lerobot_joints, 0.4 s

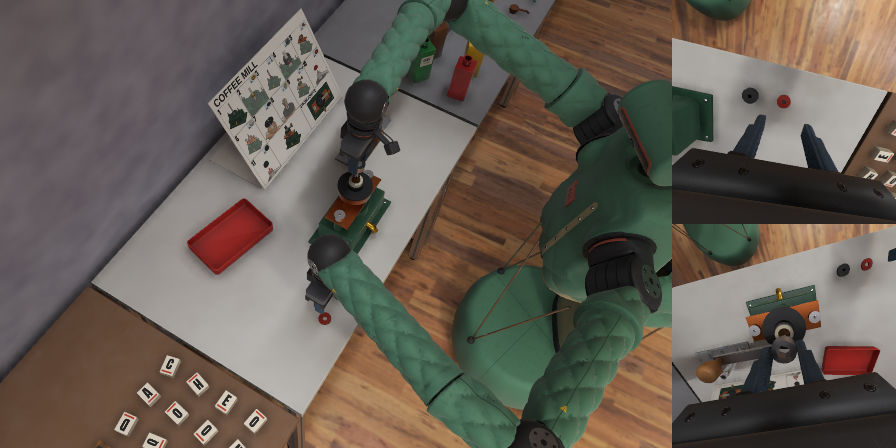R joints 113 21 -88 94 -68 98 -83, 715 68 272, 1 0 -100, 37 93 0, 34. L joints 126 56 -119 106 108 -86 22, 738 356 130, 0 0 -100, 38 93 0, 50. Torso joints 480. Camera 691 897 1384, 4 -51 -86, -99 -15 4
{"right_j1.pos": 113.5, "right_j2.pos": 21.2, "right_j3.pos": -87.6, "right_j4.pos": 94.5, "right_j5.pos": -68.0, "right_j6.pos": 98.3, "right_j7.pos": -82.6, "right_grip.pos": 31, "left_j1.pos": 125.6, "left_j2.pos": 56.5, "left_j3.pos": -118.9, "left_j4.pos": 106.2, "left_j5.pos": 108.1, "left_j6.pos": -86.4, "left_j7.pos": 22.0, "left_grip.pos": 46, "t1.pos": 479.8}

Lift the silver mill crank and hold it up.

{"right_j1.pos": 113.6, "right_j2.pos": 21.1, "right_j3.pos": -87.5, "right_j4.pos": 94.1, "right_j5.pos": -67.8, "right_j6.pos": 98.7, "right_j7.pos": -82.8, "right_grip.pos": 0, "left_j1.pos": 125.6, "left_j2.pos": 56.5, "left_j3.pos": -119.0, "left_j4.pos": 106.2, "left_j5.pos": 108.1, "left_j6.pos": -86.4, "left_j7.pos": 22.0, "left_grip.pos": 46, "t1.pos": 479.9}
